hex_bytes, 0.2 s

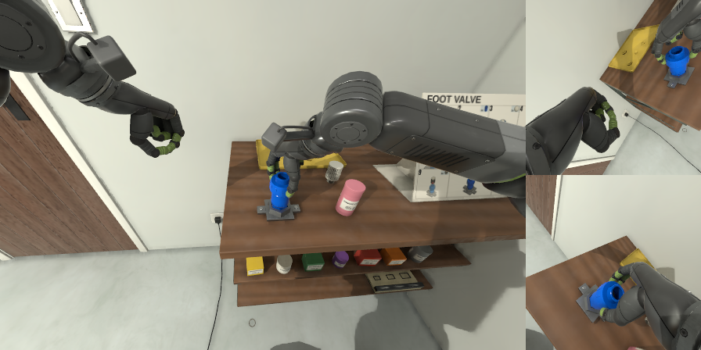R 56 264 314, 0 100 0, -44 0 90, 50, tips 17 15 125, 24 80 125, 6 80 125, -11 43 56, -22 42 51. L -183 187 303, 0 100 0, -38 0 -92, 0, tips 17 -40 106, 19 -50 107, 7 -44 67, -10 -42 59, -21 -41 54. Base. Head -8 22. Camera 1201, 2 61 79, 100 -4 0

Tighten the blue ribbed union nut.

7F67FF8017E48009C3A0A800800800800800800800800800800800800800800800800800800800800800FFF800800800800800800800800800800800800800800800800800800800800
